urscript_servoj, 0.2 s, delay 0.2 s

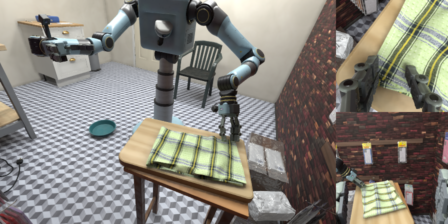R joints 59 -3 44 93 -87 99, 654 20 1041, 0 100 9, 100 0 -1, 104. L joints -11 57 107 23 -62 69, 440 551 754, 49 34 -80, 68 -73 11, 37. Torso joints 376. Camera 996 544 1174, -75 -38 -54, -49 87 7
servoj([1.0245, -0.0555, 0.7690, 1.6172, -1.5158, 1.7247]) # right
rq_move(0) # right
servoj([-0.2001, 0.9867, 1.8725, 0.4024, -1.0848, 1.1990]) # left
rq_move(163) # left
set_torso([0.376])

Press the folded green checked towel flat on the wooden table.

servoj([-0.2063, 1.0047, 1.8563, 0.4172, -1.0625, 1.2010]) # left
